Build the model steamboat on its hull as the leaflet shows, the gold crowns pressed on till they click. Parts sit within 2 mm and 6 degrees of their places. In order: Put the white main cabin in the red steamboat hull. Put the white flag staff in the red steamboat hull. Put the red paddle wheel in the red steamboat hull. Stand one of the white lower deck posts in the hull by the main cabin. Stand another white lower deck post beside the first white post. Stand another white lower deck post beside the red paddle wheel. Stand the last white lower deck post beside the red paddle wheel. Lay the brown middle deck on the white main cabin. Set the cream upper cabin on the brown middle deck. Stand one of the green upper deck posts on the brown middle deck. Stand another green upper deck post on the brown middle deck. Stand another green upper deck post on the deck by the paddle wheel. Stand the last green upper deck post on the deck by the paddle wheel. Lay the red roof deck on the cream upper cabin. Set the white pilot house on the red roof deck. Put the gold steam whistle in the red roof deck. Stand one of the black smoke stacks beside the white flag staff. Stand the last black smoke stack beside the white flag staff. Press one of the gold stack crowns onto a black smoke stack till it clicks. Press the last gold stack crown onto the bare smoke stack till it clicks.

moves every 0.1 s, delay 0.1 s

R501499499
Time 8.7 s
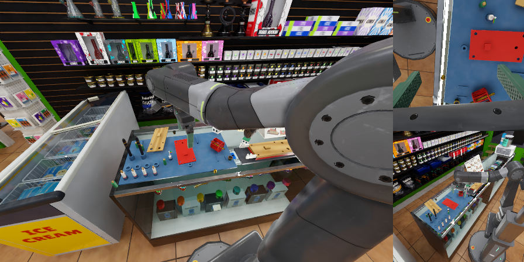C539 R486590352500600500463500593110e533515274 E564538

B500500503
B500500509
B500500518
B500500528
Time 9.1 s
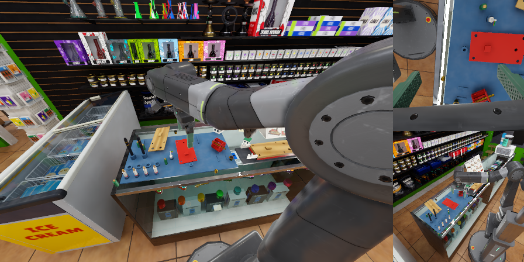C539 R486590352500600500463500593110e533515274 E564538

B500500537
B500500546
B500500554
B500500560
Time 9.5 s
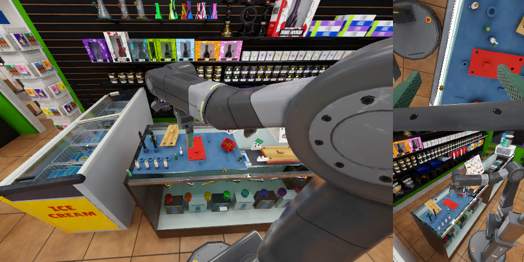C539 R486590352500600500463500593110e534515274 E564538

B500500566
B500500572
B500500577
B500500580
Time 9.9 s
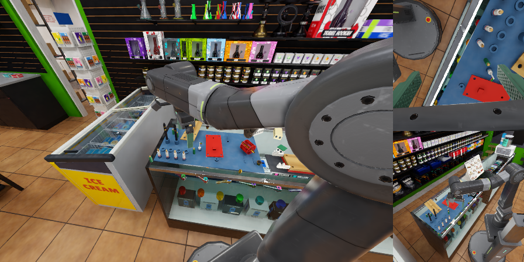C539 R486590352500600500463500593110e534515274 E564538

B500500582
R502500500 B500500583
B500500583
B500500582
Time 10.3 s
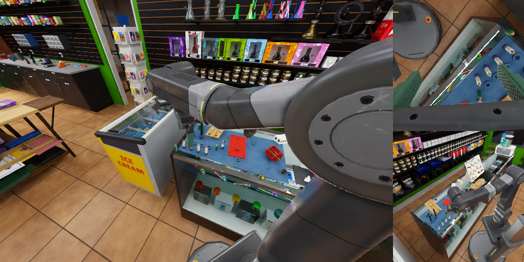C539 R486590352500600500463500593110e534515274 E564538

B500500580
B500500577
B500500573
B500500567
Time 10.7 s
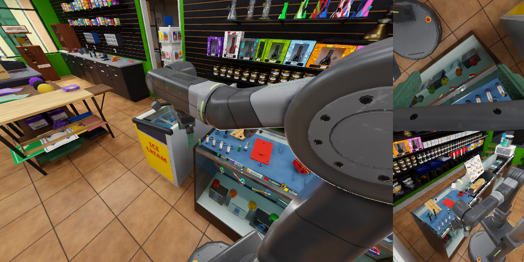C539 R486590352500600500463500593110e534515274 E564538

B500500561
B500500554
B500500546
B500500537
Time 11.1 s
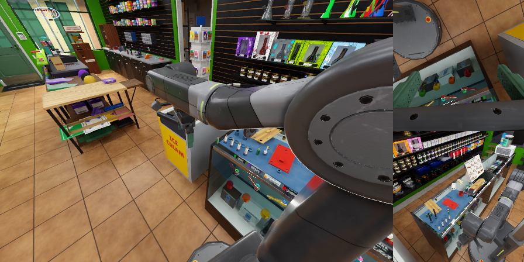C539 R486590352500600500463500593110e533515274 E564538

B500500529
B500500520
B500500510
hold
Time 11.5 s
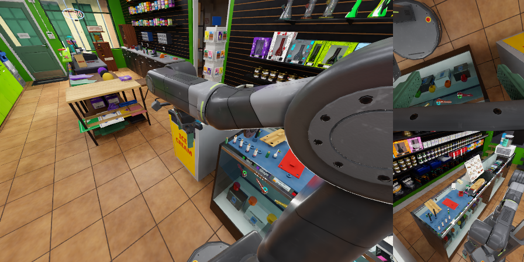C539 R486590352500600500463500593110e533515274 E564538

hold
hold
E491500
E468499
E436497
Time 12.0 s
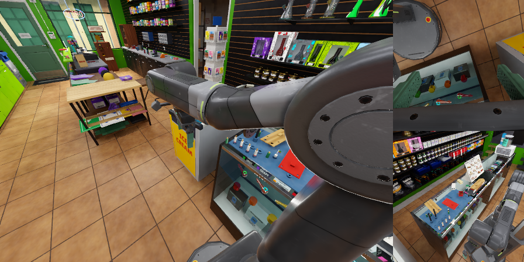C539 R486590352500600500462500593110e533515274 E564538

E402496
E375495
E360494
E358494
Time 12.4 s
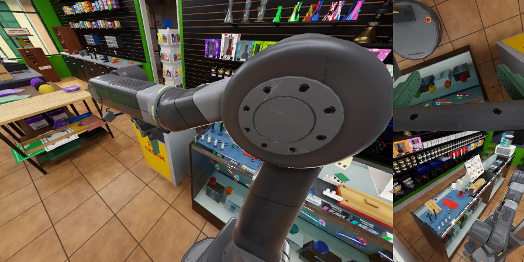C538 R445590341500600500433500574110e516515284 E544538

E370495
E394496
E429497
hold
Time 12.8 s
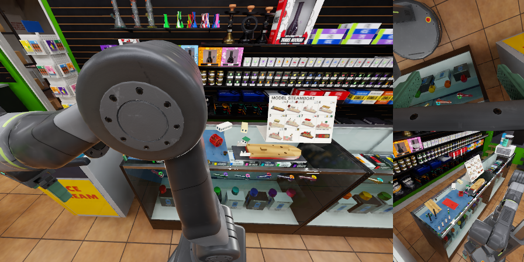C536 R394591296500600500404500526110e484516285 E512536

hold
hold
hold
hold
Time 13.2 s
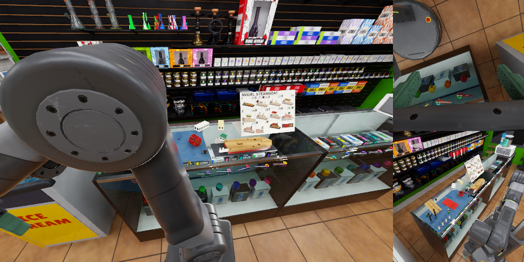C536 R386591282500600500401500514110e477516283 E504536

hold
R502499502500500500460
R506496508500501500460
R512493517500502500460
R520497528500503500464
R525503537500504500500
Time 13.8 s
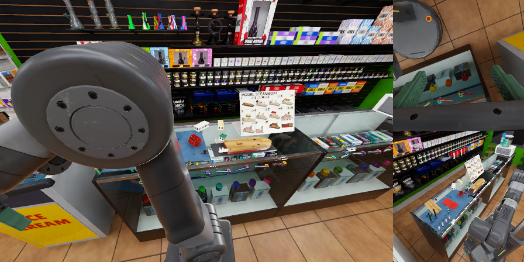C536 R388589285500600500401500515082e480515284 E504536

R529506543500505500500
R532507545500505500500
R533508546500505500500
R532509547500505500500
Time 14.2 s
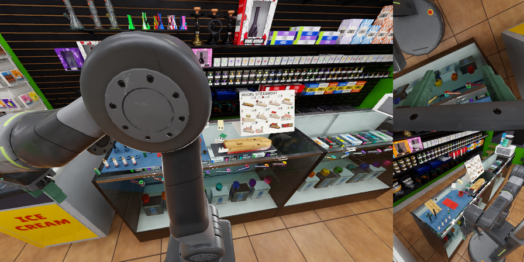C536 R400592301500600500402500521068e489514288 E504536

R532509547501505500500
R532508546501505500500
R532508546501505500500
R532509547501505500500
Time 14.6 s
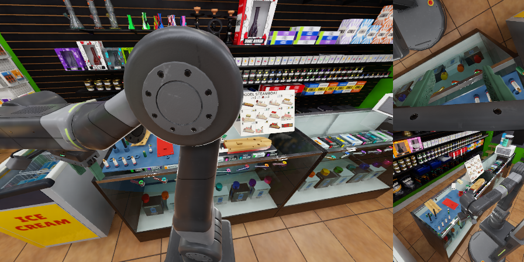C536 R413595321500600499404500529068e497513289 E504536

R532509547501505500500
R532508547501506500500
R532509546500505499500
R531509546500505499500
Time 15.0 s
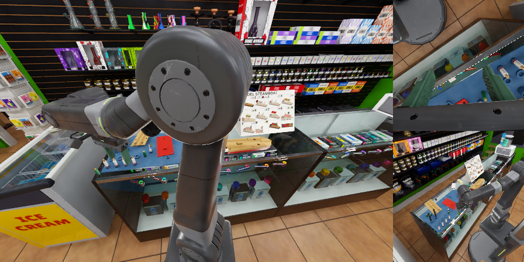C536 R426599340499600500407499536068e499513289 E504536

R531509547501505500500
R532508547501505500500
R532509547501505499500
R531509547501505499500
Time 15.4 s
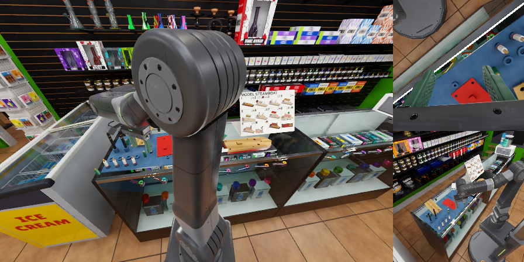C536 R440603360499600499410500543068e495513293 E504536

R532509547501505499500
R532508547501505500500
R532508547501505500500
R531509547501506499500
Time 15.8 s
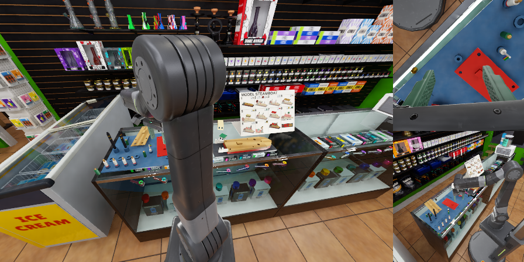C536 R453607379499600499413500550068e491515302 E504536

R531509547501506499500
R531509547501505500500
R532509546500505500500
R532509546500505499500
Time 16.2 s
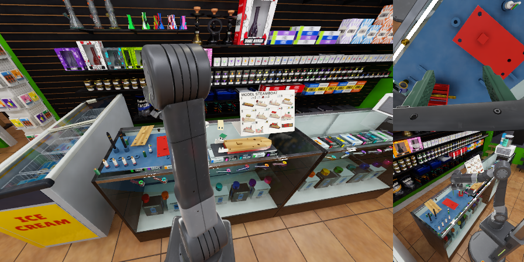C536 R467611399499600500418500557068e488518316 E504536

R532509546501505499500
R531509546501505500500
R531509546501505500500
R532509546501505500500
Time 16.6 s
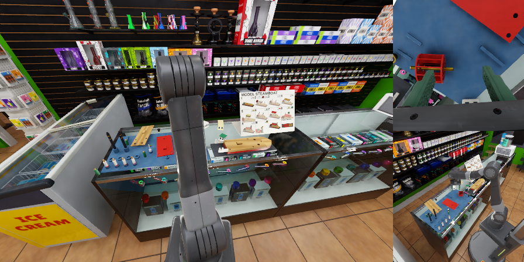C536 R480615418500600499422500563068e488524332 E504536

R532508545501505500500
R531508544500505500500
R531509544500505499500
R531512544501505499500
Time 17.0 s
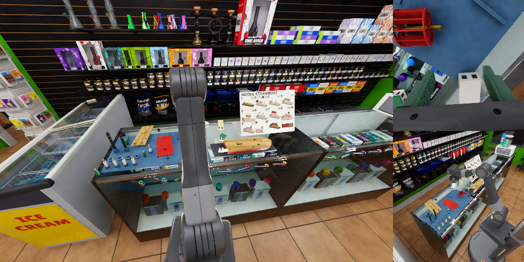C536 R493619438499600499427500568068e491533350 E504536

R527516539501505500500
R523518532501504500500
R515519521501503500500
R508517511501502500500
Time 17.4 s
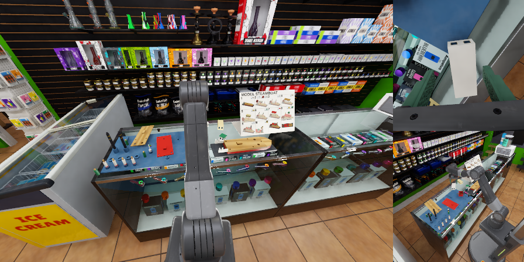C536 R505625455500600499432500573068e496546365 E504536

R503510504
R501503500
hold
hold
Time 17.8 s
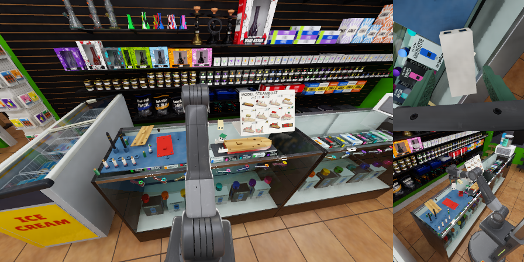C536 R507630458500600500433500574068e496550368 E504536

hold
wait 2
R500498498
hold
hold
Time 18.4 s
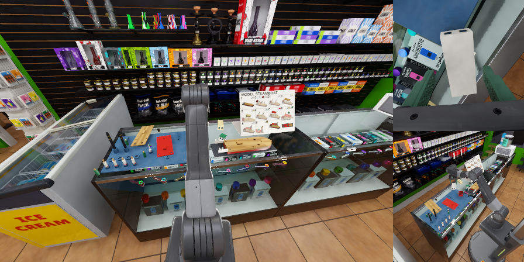C536 R507630458500600500433500574068e496550368 E504536

R500500499
hold
R498503499498499500500
R494510498494498499500
R493517497492497498500
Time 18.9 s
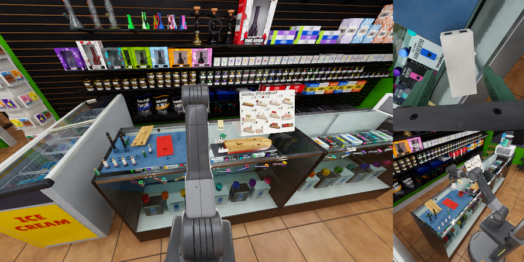C536 R507631458500600499433501574068e496550369 E504536

R496521497493498499500
R499519496496499500500
R501515496
R500508497
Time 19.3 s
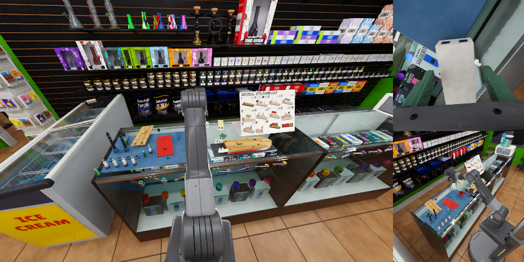C536 R505639457501599489431509572068e495557373 E504536

R500503499
hold
R500500499500499500469
hold
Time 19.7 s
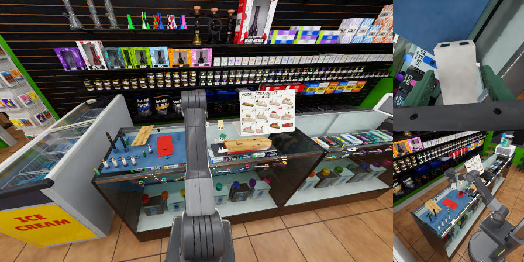C536 R505641457501599489431509572068e495557374 E504536

hold
hold
hold
hold
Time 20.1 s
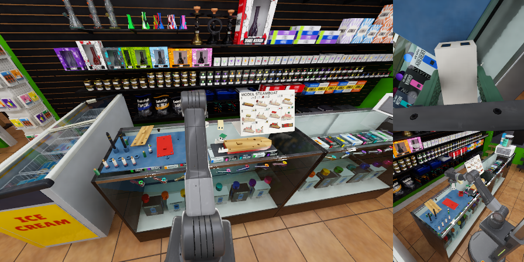C536 R505641457501599489430509571047e495557374 E504536

R501498499
R501494499
R500490499
R500487499
R500487499
R500491499
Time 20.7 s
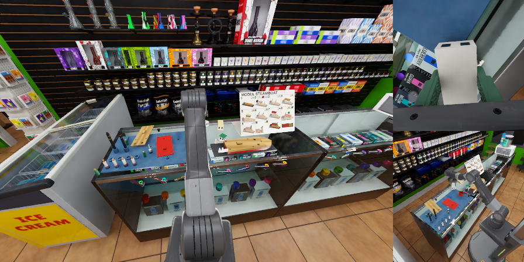C536 R505638457501599489430509571047e495557373 E504536

hold
hold
R503489496500503500500
R507478492501506500500
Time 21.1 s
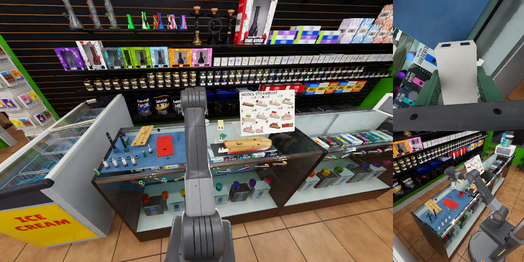C536 R505636457501599489430509571047e495556373 E504536

R514473485502507500500
R520477478501508500500
R529481471501510500500
R534486465502512500500
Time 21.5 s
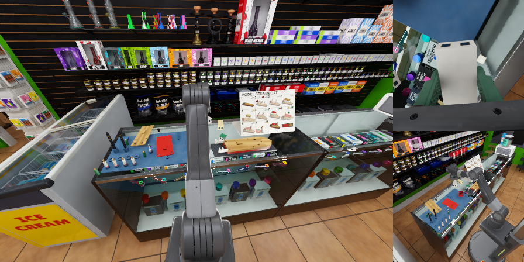C536 R510627451500600491437507578047e498548367 E504536

R538489461502512500500
R539492460502512499500
R539495460502512499500
R539496460502512499500
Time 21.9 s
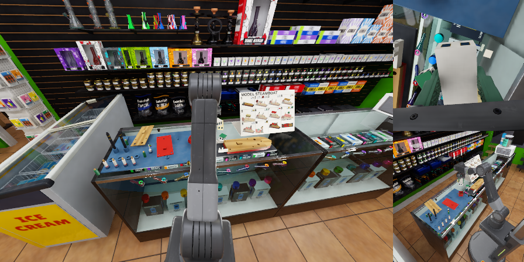C536 R526623436499600494452505588047e505536353 E504536

R539496460502513499500
R538497460502513499500
R538497460501512499500
R537497461501511499500
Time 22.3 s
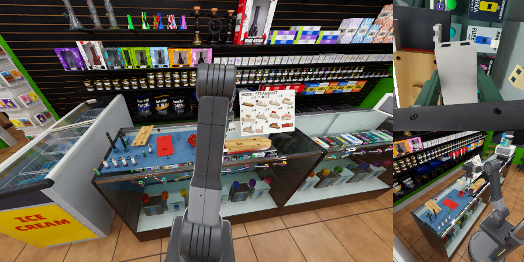C536 R542622419499600498470502595047e511528341 E504536

R531500467501510499500
R524503474501508499500
R515509484501505499500
R507512492
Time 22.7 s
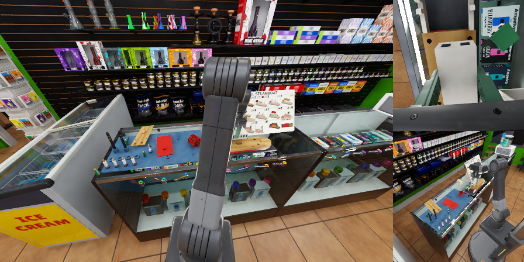C536 R556622405500600499484501599047e515524332 E504536

R501508497
R499502499500500500500
hold
hold
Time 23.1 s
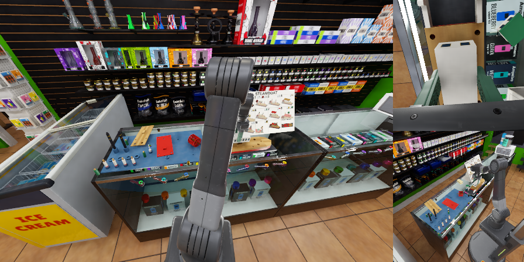C536 R557626403500600500486500599047e516524332 E504536

R503503499
R507507499
R506509499
R503509499
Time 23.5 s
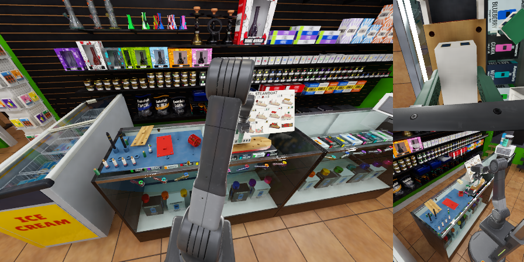C536 R559628403500600500486500599047e517525333 E504536

R501508498
R500506498
R499507499
R499509499
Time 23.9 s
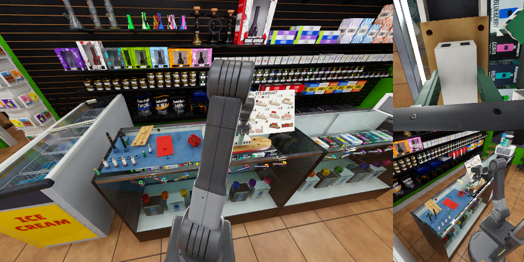C536 R560631403500600500485500599047e518526335 E504536

hold
R500502499
hold
hold
R500502499500499500514
R500502499500499500509
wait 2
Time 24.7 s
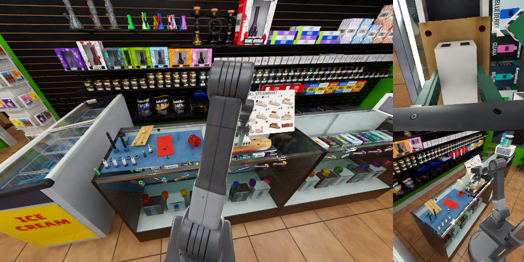C536 R560633403500600500485500599047e519526336 E504536

hold
hold
hold
hold
R499489499
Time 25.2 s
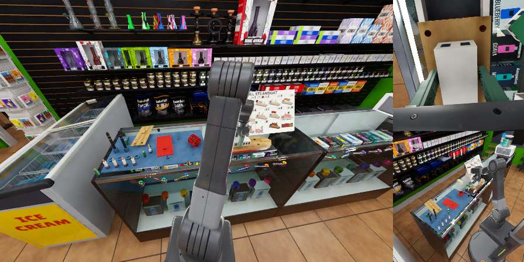C536 R560634403500600500485500599056e519526336 E504536

R498479499
R491474498
R483476498
R469481497
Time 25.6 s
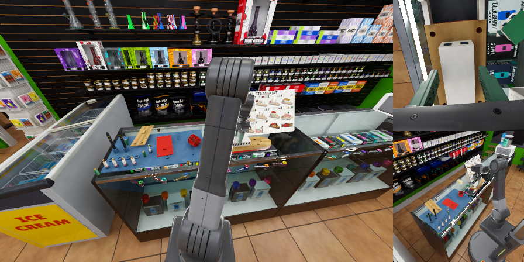C536 R558626403500600500485500599056e517524333 E504536

R456487496500501500474
R448492495
R446496495
R445498495
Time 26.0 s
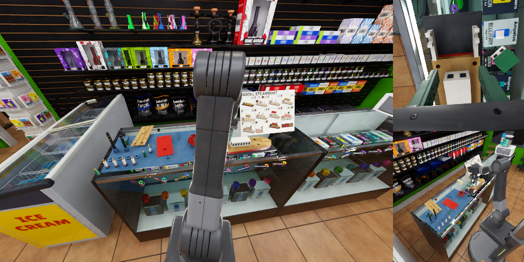C536 R539621402501600500486500599056e509521326 E504536

R445499495
R445500495
R446500495
R446499495
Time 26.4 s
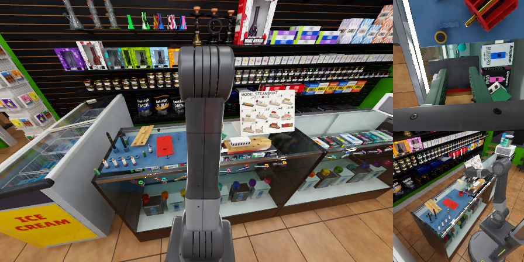C536 R516621400501600500486500599030e501518321 E504536

R446499495
R445499496
R445499496
R446500495
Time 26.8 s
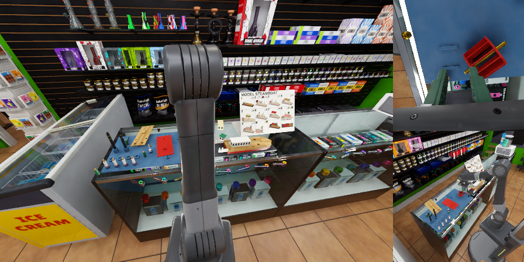C536 R493621399501600500486500599030e495518318 E504536

R446500495
R446499496
R446499496
R446500496
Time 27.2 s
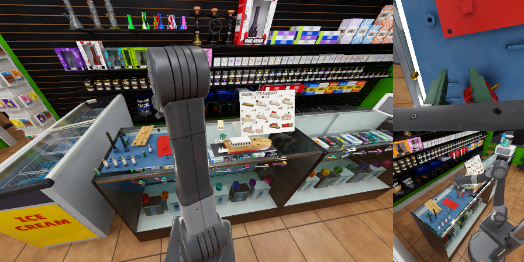C536 R469621397501600500486500599030e489518317 E504536

R446500496
R446499495
R447499495
R451500496
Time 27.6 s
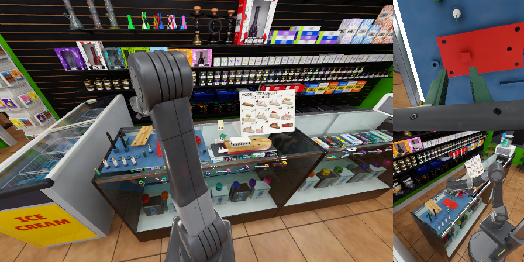C536 R446621395501600500486500599030e480520319 E504536

R457503497
R469506497
R481508498
R492505498
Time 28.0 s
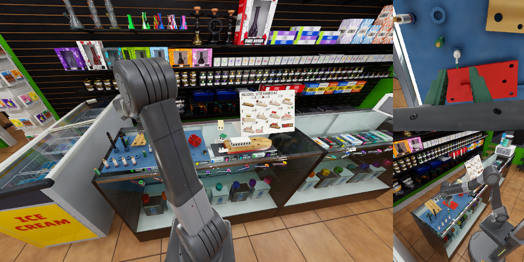C536 R430623395501600500486500599030e472523322 E504536

hold
R501499499
hold
hold
hold
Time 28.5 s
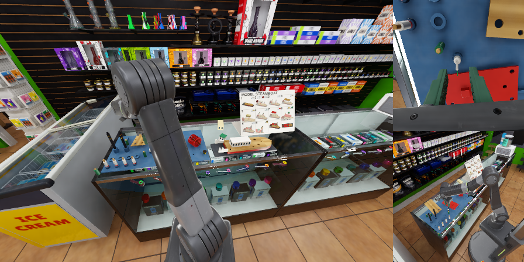C536 R428624394500600500486500599030e470524323 E504536

R502499499
R503499499
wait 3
R503508499
R504517498
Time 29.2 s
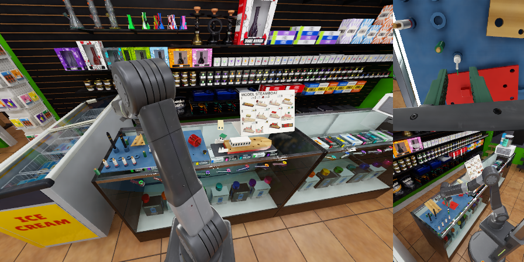C536 R429624394500600500486500599030e471524323 E504536

R503522498
R502524498500499500500
R501525499
R501523499
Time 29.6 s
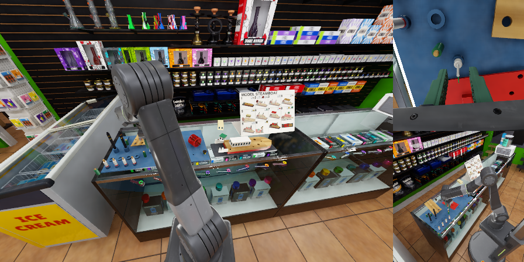C536 R429632394500600500485500599030e468525325 E504536

R501518499
R502512499
R502506499
hold
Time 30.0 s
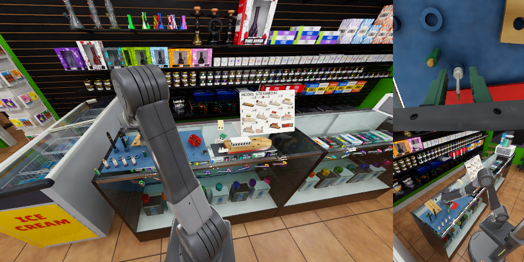C536 R430641394500600500485500599030e466528328 E504536

hold
R501499499500500500476
hold
hold
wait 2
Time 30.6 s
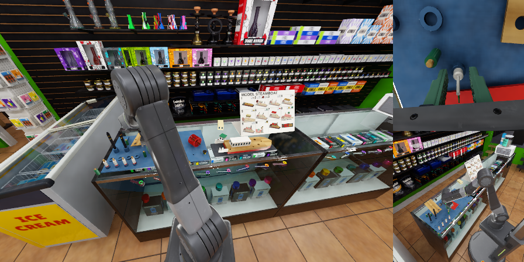C536 R430641394500600500485500599029e466528328 E504536

hold
R501498499
R501494499
R500489499
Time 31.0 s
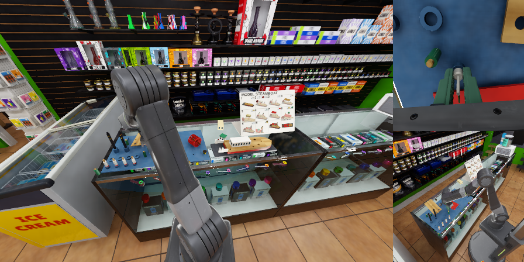C536 R430641394500600500485500599012e466528328 E504536

R500486499
R501485499
R501490499
hold
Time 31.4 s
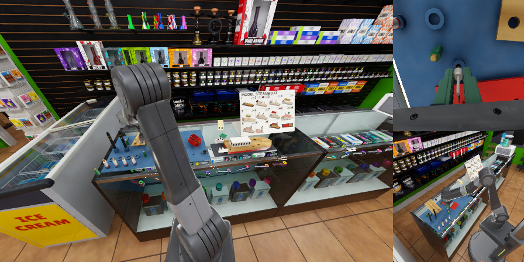C536 R430635394500600500485500599012e467526326 E504536

hold
hold
R506488500
R512477500
R522474501
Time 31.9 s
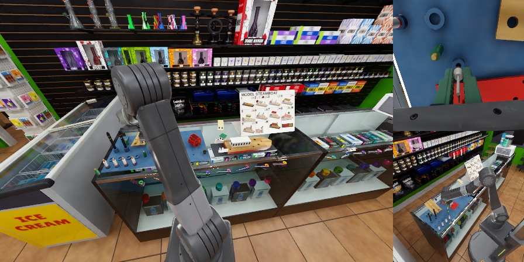C536 R430634394500600500485500599012e469526325 E504536

R531477502
R543482504
R552486504
R557490504
